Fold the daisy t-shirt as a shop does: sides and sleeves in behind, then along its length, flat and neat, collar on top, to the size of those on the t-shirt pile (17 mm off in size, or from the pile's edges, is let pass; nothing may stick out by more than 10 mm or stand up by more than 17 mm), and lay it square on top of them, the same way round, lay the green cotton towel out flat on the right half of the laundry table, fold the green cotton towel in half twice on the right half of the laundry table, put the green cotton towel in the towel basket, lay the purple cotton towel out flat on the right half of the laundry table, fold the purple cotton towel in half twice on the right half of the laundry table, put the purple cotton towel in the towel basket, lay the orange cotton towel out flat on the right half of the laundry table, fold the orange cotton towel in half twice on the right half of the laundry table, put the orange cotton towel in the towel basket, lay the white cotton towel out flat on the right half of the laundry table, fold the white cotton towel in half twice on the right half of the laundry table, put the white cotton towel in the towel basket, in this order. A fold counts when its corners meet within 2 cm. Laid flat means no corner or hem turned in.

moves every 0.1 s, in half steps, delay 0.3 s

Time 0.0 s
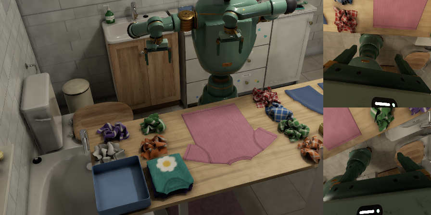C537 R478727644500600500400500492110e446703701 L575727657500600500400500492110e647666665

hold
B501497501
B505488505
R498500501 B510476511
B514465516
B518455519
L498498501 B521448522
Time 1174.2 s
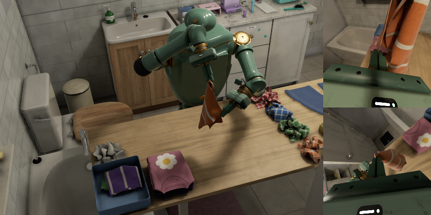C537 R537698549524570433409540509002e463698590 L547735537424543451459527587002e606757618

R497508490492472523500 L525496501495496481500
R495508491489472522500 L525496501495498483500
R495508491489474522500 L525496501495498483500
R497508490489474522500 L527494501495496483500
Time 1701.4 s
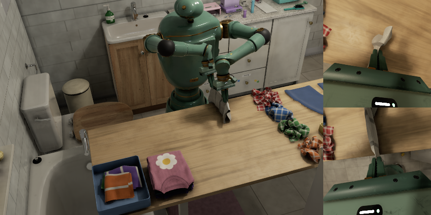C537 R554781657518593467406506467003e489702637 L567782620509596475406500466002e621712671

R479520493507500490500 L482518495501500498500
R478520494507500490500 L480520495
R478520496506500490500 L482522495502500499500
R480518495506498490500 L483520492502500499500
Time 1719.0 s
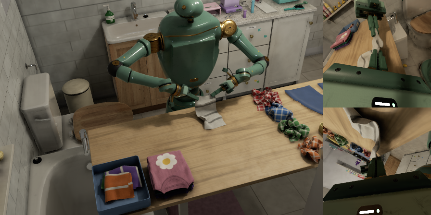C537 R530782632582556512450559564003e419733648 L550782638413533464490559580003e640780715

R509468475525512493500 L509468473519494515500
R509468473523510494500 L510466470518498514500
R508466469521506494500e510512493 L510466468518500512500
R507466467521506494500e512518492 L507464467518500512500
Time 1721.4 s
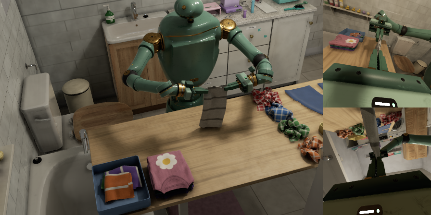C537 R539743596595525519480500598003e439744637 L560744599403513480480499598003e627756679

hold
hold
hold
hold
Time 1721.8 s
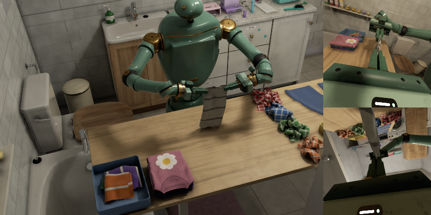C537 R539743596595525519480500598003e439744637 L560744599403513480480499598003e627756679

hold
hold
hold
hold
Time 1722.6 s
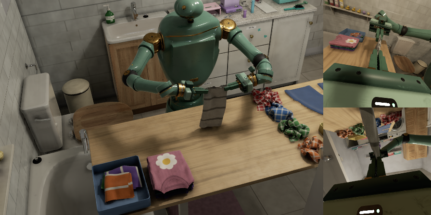C537 R539743596595525519480500598003e439744637 L560744599403513480480499598003e627756679

hold
hold
hold
hold
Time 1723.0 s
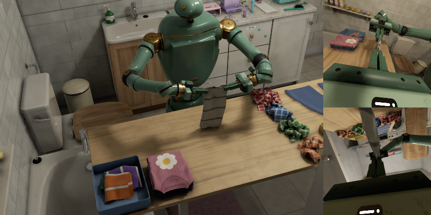C537 R539743596595525519480500598003e439744637 L560744599403513480480499598003e627756679

hold
hold
hold
hold
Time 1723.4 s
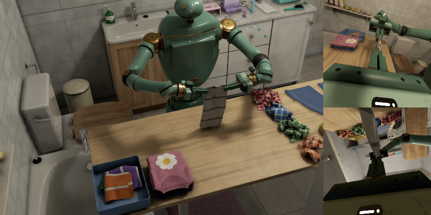C537 R539743596595525519480500598003e439744637 L560744599403513480480499598003e627756679

hold
hold
R499502504 L498502509
R497508511498500499500e495518505 L496508516498500499500
R495514520e489528511 L496514522495500497500
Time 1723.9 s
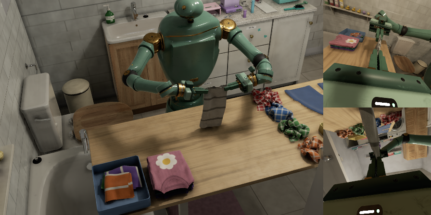C537 R539743596595525519480500598003e439744637 L560744599403513480480499598003e627756679

R495518526496500499500e483524513 L492518525
R495518528 L491518527496502499500
R495516528498500499500 L494518529496502499500
R495518526498500499500 L492518531496500499500
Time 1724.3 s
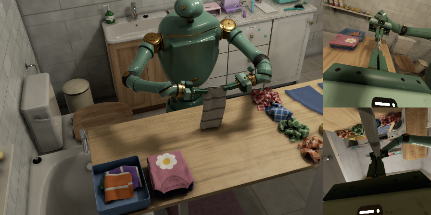C537 R538745598595525519480501598003e437747639 L559746602403514480480501598003e629758681

R495518526496500499500 L490518530
R494520529 L492518529498500499500
R494520529498500499500 L491518527496502499500
R492520529 L493518527
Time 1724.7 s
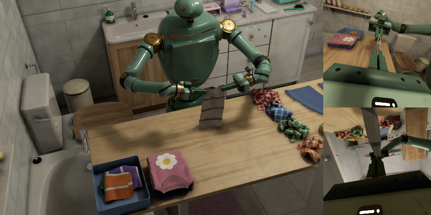C537 R538749604595525518480504598003e433750642 L558750608403514479480504598003e631763685

R491520527498498501500 L491520527
R492520529 L492522529
R494520529498500501500 L494522529498500499500
R494520529 L495522526
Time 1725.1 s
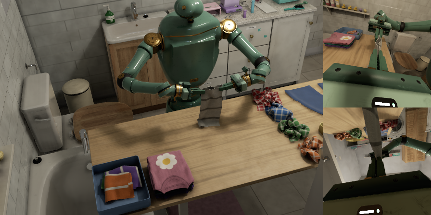C537 R536754610595525517481506598003e429753645 L556754613403514479480507598003e633767690

R491524527 L492522525
R492526525 L492526525
R494526522 L494526524502500501500
R492526525502500501500 L494526524505500503500
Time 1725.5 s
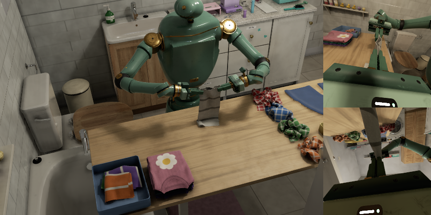C537 R535758616595525517480508598003e425755649 L555759619403514479480508598003e635771695

R492524525504500501500 L492526523506500500500
R492524525 L494528522506502500500
R492526523504500501500 L496526522506502500500
R493524521 L494526522508500500500
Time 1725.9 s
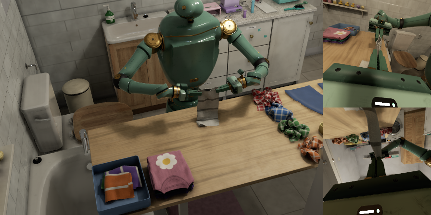C537 R533764621595526517481507598003e422757652 L553764624403514479480506598003e635775700

R495524520504498501500 L492528523512500497500
R497526519504500501500 L492528523514500498500
R497526518507500502500 L496528522514500498500
R496520516 L497520518512500497500
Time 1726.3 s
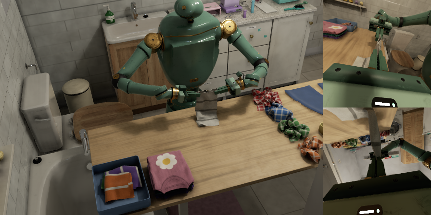C537 R532770625595525518481504598003e419758655 L552770629403515480480501598003e636777704

R497514511502500501500 L499512511508500498500
R498506507502500499500
L501502502
hold
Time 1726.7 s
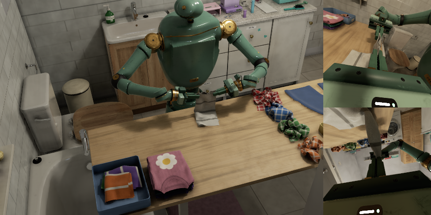C537 R531775629595526519480500598003e418760657 L551776633403519482480492598003e637778706

hold
hold
R501490502 L499488502
R501478502 L499476502498500501500
R501468502 L499464502496498501500
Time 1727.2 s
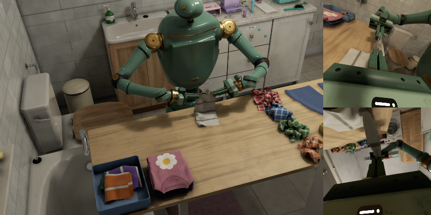C537 R531776630595525519480499598003e418760658 L551777634404519482480491598003e638778707

R501458502500498500500 L497456503494498502500
R500454500 L497454503
R499454498 L497454503497500503500
R499454498 L499456502495500504500e510482493
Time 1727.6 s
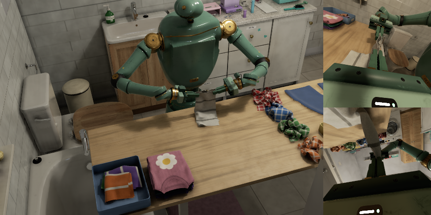C537 R531772630595525519480499598003e417759657 L551772634404518481479492598003e639776706

R500454500500498500500 L501456504494498502500e511480495
R501454502 L503456503496498501500e509482495
R499454502500496500500 L502456501496498501500e509482493
R499454502 L502456501
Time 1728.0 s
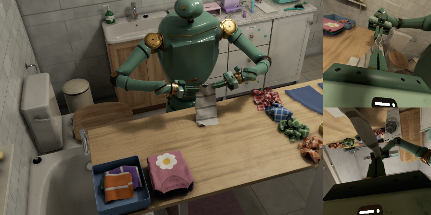C537 R531762629595525520479499598003e417755655 L550763634403516480479495598003e640773705

R501454504499498498500 L502454506498498501500
R501454504499498498500 L500452508496496501500
R499456502500496500500 L500456506
R499466502 L499466504498498501500
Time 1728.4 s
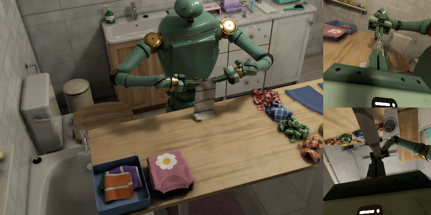C537 R531753630594526522477499597003e417750653 L551754634404516478477497597003e642769703

R499476502 L497476505
R499486504 L497488505
R499494502 L499494502
hold
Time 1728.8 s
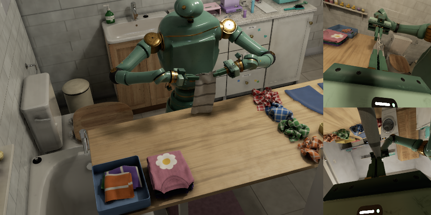C537 R531744630594526524475500597003e418747651 L551745635404515476475499597003e644765702

L500500500
hold
hold
hold
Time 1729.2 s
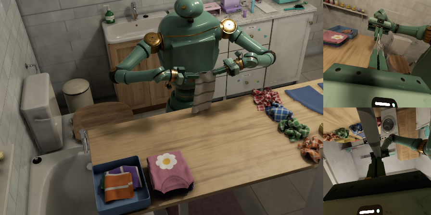C537 R531742630594525524475500597003e418746651 L551743636404515476475499597003e645764702

hold
hold
hold
hold
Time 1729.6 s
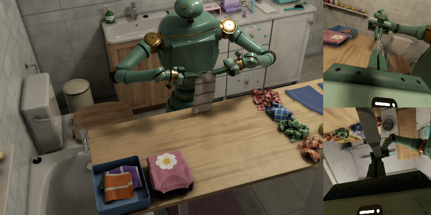C537 R531742630594525524475500597003e418746651 L551743636404515476475499597003e645764702

hold
hold
hold
hold
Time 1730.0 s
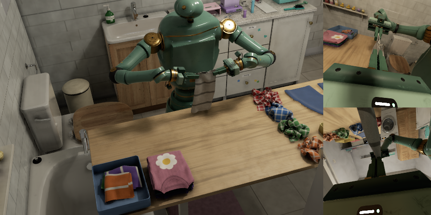C537 R531742630594525524475500597003e418746651 L551743636404515476475499597003e645764702

hold
hold
hold
hold
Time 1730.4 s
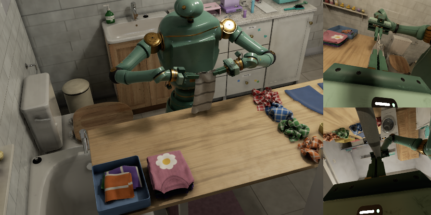C537 R531742630594525524475500597003e418746651 L551743636404515476475499597003e645764702

hold
hold
hold
hold
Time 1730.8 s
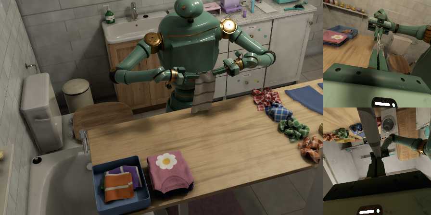C537 R531742630594525524475500597003e418746651 L551743636404515476475499597003e645764702

hold
R501504496 L501504496
R501512489502500499500 L503510489501500502500
R503518482 L505516480
R504520478502500501500 L506520476
R506522478 L506520476502498501500
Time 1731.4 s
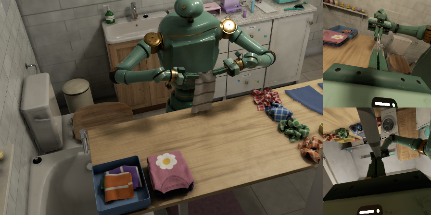C537 R531743630594525524475500597003e418746651 L551744635404515476475499597003e644764701

R506520478502500501500 L508518475
R506518478 L509518473504500501500
R508520475502502501500 L508520471
R507520473504502501500 L508522471504500501500
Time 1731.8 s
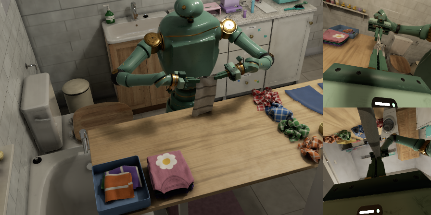C537 R532747625594525525475498597003e421749650 L552748631404513476475498597003e642767700

R508520475504500501500 L508522471
R508522475502500501500 L507520473
R508522475 L506520478502498499500
R506522476 L507522479
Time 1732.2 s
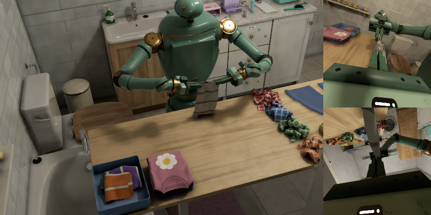C537 R533751620594525525475496597003e424751648 L554752624404513476475495597003e639769698

R506524476502500501500 L509524479
R508522475 L508522477502500501500
R508520477 L508522477
R507520479e522522496 L506520478500500500500
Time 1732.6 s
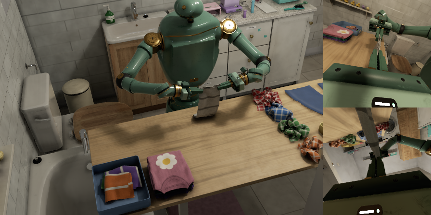C537 R535756614593525525475494597003e428753646 L555757619404514476475494597003e636770696

R507522479498502501500 L504522478498500499500
R506522478498502499500 L504522476
R504524478496500499500 L506524476498498499500
R504524478496500499500e522518498 L506524478496498499500
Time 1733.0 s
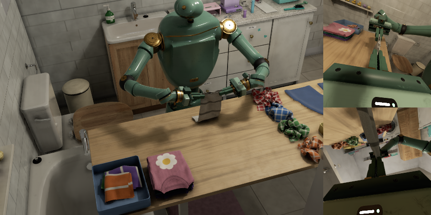C537 R536761609593526526475493597003e433757644 L557762614404513477475493597003e633771693

R504524478e527524501 L507524479495500497500
R505528480496500499500 L505524480495500495500
R505528480493500498500 L503526481492500494500
R505528480493502498500 L505530480490500494500
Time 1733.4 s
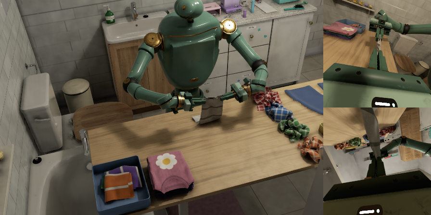C537 R537767604593526525475496597003e437760643 L558767608404513476475495597003e629773691

R507524481493502498500 L505528482490500494500
R504520486494500500500 L504522486492498494500
R502514493496500499500 L503514489495498495500
R499506496
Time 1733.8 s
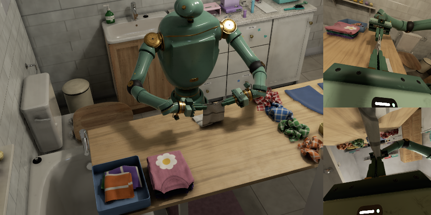C537 R538773600594525524475500597003e442764643 L559773604404515476476502597003e625773688

hold
hold
R501498502
hold
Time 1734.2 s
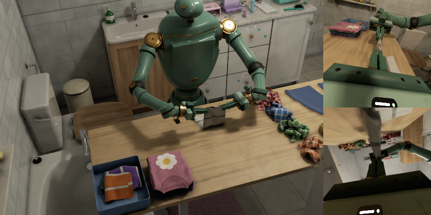C537 R539776597594525523476503597003e445765643 L559777601405517474475506597003e623773687

hold
R499500504494498502500 L497500505495500495500
R498500507488498501500 L496500509489502491500
R496500509482498501500 L494500514486502487500
R495502512476496503500 L492500515483500484500e520498511
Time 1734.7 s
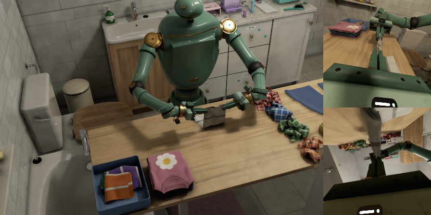C537 R539776597594526523475504597003e445765643 L559777601405517474475507597003e623773687

R493504512474494503500 L490502517481500483500
R494504514476496503500 L493504519480502481500
R492504515476496503500 L491504521480502481500
R492504515474496503500 L491504521481500483500
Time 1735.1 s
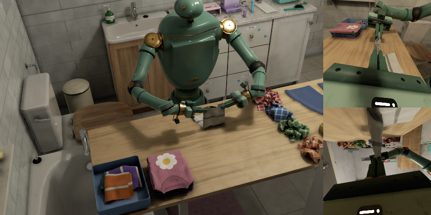C537 R538777599593531521473518595003e443765644 L558777604407524472477520595003e626773689

R492506515474494503500 L491506519483502482500
R491506513476492503500 L493508519483504482500
R493506512476492503500 L492506517482504480500
R493508512476492505500 L495508518482504480500
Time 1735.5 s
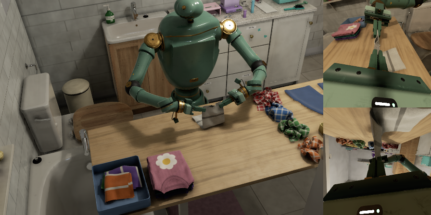C537 R536778602591536517469534589003e439766646 L556779608411532469481537591003e629774692

R491510513476492505500 L495508518482504480500
R492510515474492505500 L492510517483506482500
R492510515474492505500 L490510517484506482500
R490512517476490505500 L490512517484504480500
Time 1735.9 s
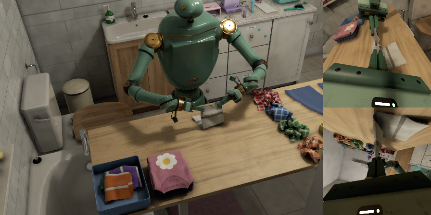C537 R535780605589542516463549579003e436766647 L555780612415540467490551586003e631774694

R490512515476490505500 L490512517482504480500
R489510513476492505500 L490510515482506480500
R491510513476490505500 L490510515484506482500
R491512513476490505500 L490512517486508481500
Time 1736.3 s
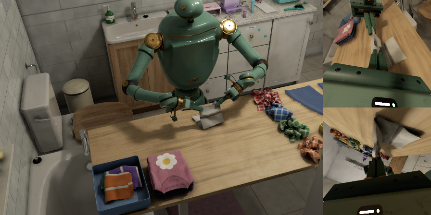C537 R533783608587548513456561567003e434767649 L553783615420547464501562579003e632774695

R494514514477488506500 L490514517487508483500
R494516514477488506500 L490516515487510483500
R493516512477488506500 L492516517486510481500
R493516512477488506500 L492514517486510481500
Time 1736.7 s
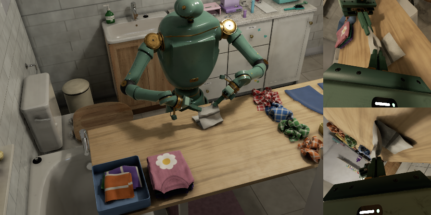C537 R531786610584553510450570552003e431767651 L551786618425554462514570570003e633774696

R493516512477488506500 L492514515486510481500
R493516510477488506500 L493516510487510483500
R491516513477488506500 L493516510487510483500
R492516515479488506500 L493518512487510483500
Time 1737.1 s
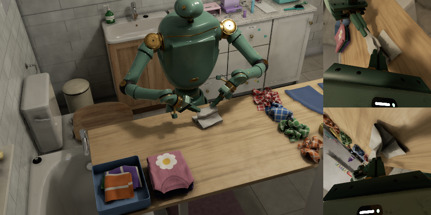C537 R530789613581559508443574534003e430768652 L549789622430560461529574561003e633774696

R492518517479488508500 L492522515489508484500
R492520517479486508500 L492524517490508486500
R492520515479484506500 L492524517490510488500
R493520512481486505500 L492524515492510488500
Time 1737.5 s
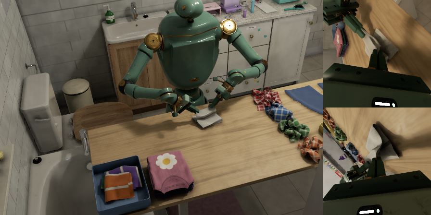C537 R528793616577563505437576517003e428769654 L547793624434564460542575552003e632775696

R494516508485490506500 L494520510493508490500
R495510505489492505500 L498514507496504493500
R499504504 L499506504497502497500
hold
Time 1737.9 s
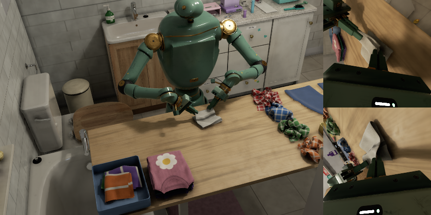C537 R527798618574568503432574499003e427770656 L546799627438568461552573544003e632777697

hold
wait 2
R499494498506504498500 L504494499503496503500
R501486496512508497500 L507486494508492508500
R502480493518512497500 L509478489512488513500
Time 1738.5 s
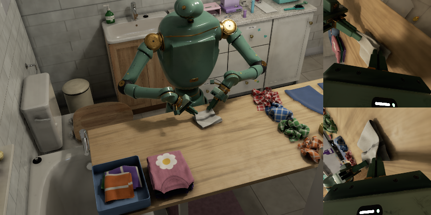C537 R527799619572569503431572495003e427770656 L545800627439568460554573541003e631777698

R504478491522516496500 L511474487515486517500
R505480488524516495500 L513472486515484517500
R504480484526516495500 L512474484515482517500
R503478482526518495500 L510476485516482518500
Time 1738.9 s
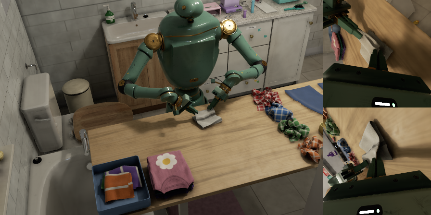C537 R527796618574567505433574504003e427769655 L546797626437567460548574548003e632776697

R504478484526518497500 L510478483516484518500
R504478484526514497500 L510478483516486520500
R506480484528512496500 L510478483517486522500
R505480482528512494500 L510478483517486522500
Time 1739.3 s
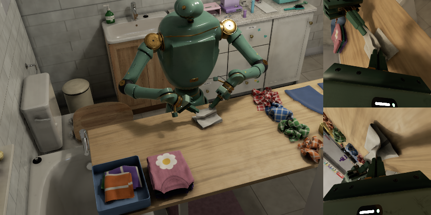C537 R529792615577563508437574526003e428767653 L548792623433562460531573561003e633775697

R505480480528512494500 L510480483517488522500
R505480480528512496500 L510480483515488525500
R507482479530512496500 L509480481515488525500
R507484481529512494500 L512484482517488524500
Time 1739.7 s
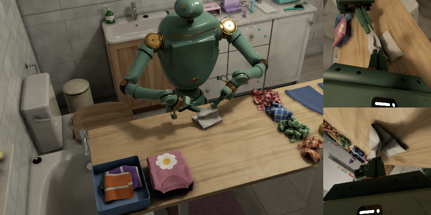C537 R530788611580558512443568546003e431766650 L550788619427556460513568572003e633774696

R507486481528510494500 L512484482517488522500
R507486481528508496500 L509488481517488522500
R509488479531508498500 L509488481519490524500
R511490478531508498500 L509488481519492524500
